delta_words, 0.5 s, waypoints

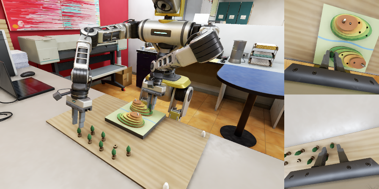R -261 417 565, -11 98 -16, -83 0 56, 33. L 62 407 719, -11 98 -16, -83 0 56, 15. Base. Camera 496, 2 43 90, 100 -4 0

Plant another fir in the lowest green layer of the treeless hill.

R right 1 down 27 L left 1 down 9 close 7 B500500500
